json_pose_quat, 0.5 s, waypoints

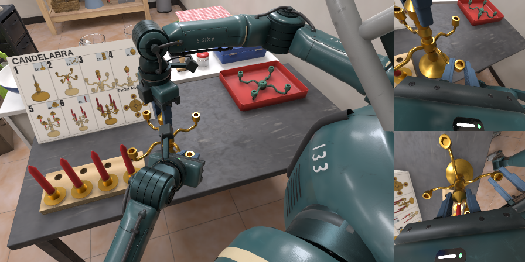R 490 32 218, 1 -1 -100, -99 14 -1, 32. L 385 42 162, 38 -72 -57, -88 -47 0, 23. Base. Camera 91 284 635, 52 -48 -71, -70 -72 -3
{"right": {"position": [0.490, 0.032, 0.218], "rotation": [0.001, -0.655, 0.755, -0.005], "gripper": 0.032}, "left": {"position": [0.385, 0.042, 0.162], "rotation": [0.239, 0.760, -0.456, 0.396], "gripper": 0.023}, "base": [0.000, 0.000, 0.000]}

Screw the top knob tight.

{"right": {"rotation": [0.003, -0.320, 0.948, -0.008], "gripper": 0.027}, "left": {"gripper": 0.001}}
